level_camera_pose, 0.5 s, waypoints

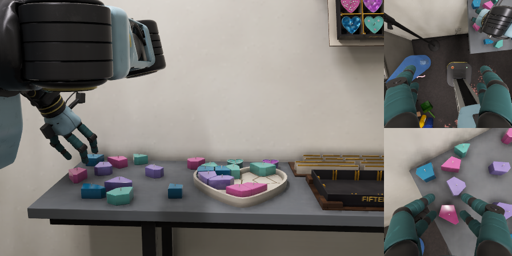R -283 279 995, 28 87 41, 83 0 -56, 46, tips 19 -31 131, 19 31 131, -19 30 131, -19 -30 131. L -519 -17 791, 4 98 19, 98 0 -19, 112, tips 19 66 131, 19 -66 131, -19 -66 131, -19 66 131. Base. Camera 1197, 0 22 98, 100 1 0
R429570499528587541583500444046t500500500i500500500m500500500r500500500 L370496448504598519598500481112t500500500i500500500m500500500r500500500 B500500500

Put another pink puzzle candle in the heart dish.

R430574498528587542584500445050t500498500i500502500m500503500r500497500
